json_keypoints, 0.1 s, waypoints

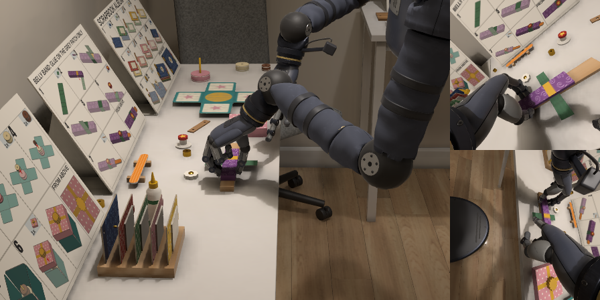R 326 -184 67, -17 -24 -96, 55 78 -29, 0, tips 33 78 95, 27 145 96, 5 40 64, -10 37 59, -22 38 54. L 461 -4 30, 0 -2 -100, -100 2 0, 27, tips 16 -24 124, 24 -67 126, 6 -66 125, -10 -43 56, -22 -42 51. Camera 341 1471 740, 8 -91 -41, -100 -7 -3
{"right": {"points": [346.5, -155.1, 181.5, 320.6, -191.8, 69.8, 331.7, -176.2, 63.9], "thumb": [32.8, 78.0, 94.9], "index": [26.7, 144.7, 95.7], "middle": [5.4, 40.1, 63.7], "ring": [-10.1, 37.3, 58.6], "little": [-22.2, 37.8, 54.4]}, "left": {"points": [461.4, -1.8, 150.3, 437.8, -3.7, 30.4, 484.9, -4.7, 30.4], "thumb": [15.5, -24.4, 124.3], "index": [24.3, -66.7, 125.6], "middle": [6.1, -66.5, 125.2], "ring": [-9.9, -43.1, 56.1], "little": [-21.9, -42.2, 50.9]}}

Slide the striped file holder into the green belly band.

{"right": {"points": [343.9, -151.3, 173.6, 318.4, -187.7, 61.7, 329.6, -172.2, 55.9], "index": [26.7, 145.8, 94.3], "middle": [5.4, 40.7, 63.5], "ring": [-10.1, 37.3, 58.5], "little": [-22.0, 37.9, 54.4]}, "left": {"points": [461.1, -2.3, 150.4, 445.1, -3.7, 30.3, 477.7, -4.1, 30.4], "thumb": [16.5, -37.8, 121.3], "index": [23.3, -59.3, 123.7], "middle": [6.2, -58.8, 122.3], "ring": [-10.0, -43.3, 56.0], "little": [-21.6, -42.2, 50.8]}}
